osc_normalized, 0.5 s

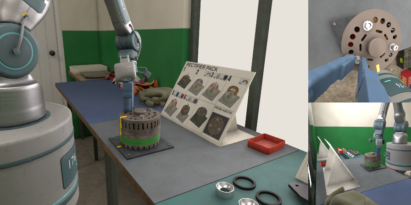R 325 242 130, -3 -26 -97, -14 -96 26, 12. Camera 328 -632 399, 10 96 -27, 99 -11 0

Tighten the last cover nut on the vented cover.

[-0.009, 0.021, -0.001, -0.001, 0.010, -0.576, 0.81]
